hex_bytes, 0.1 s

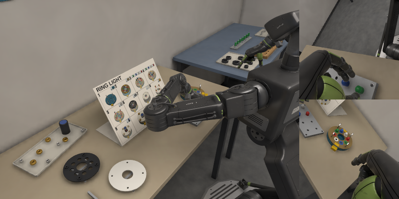R 555 574 1176, -1 100 -1, -98 -1 22, 72, tips 15 -12 123, 15 105 124, 7 44 75, -10 40 66, -21 39 60. L 226 717 941, 0 100 1, -99 0 -17, 29, tips 15 -25 124, 23 -69 126, 7 -69 125, -10 -40 66, -21 -39 60. Base. Camera 1614, -1 55 83, 100 2 0

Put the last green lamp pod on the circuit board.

80080080080080080040E800800800800800800800800800800800800800800800804803812800800800B2C800800800800800800800800800800800800800800800800800800
